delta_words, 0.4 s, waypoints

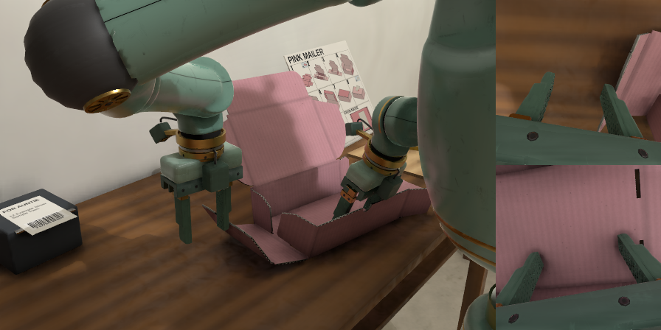R 193 446 845, -24 93 26, 74 0 68, 89. L -65 384 685, 0 100 0, 80 0 61, 55. Base. Camera 463, 0 38 92, 100 0 0

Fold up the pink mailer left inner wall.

R right 1 down 13 cw 1 tipright 1 L right 6 up 7 away 6 tipaway 0 open 1 B500500500
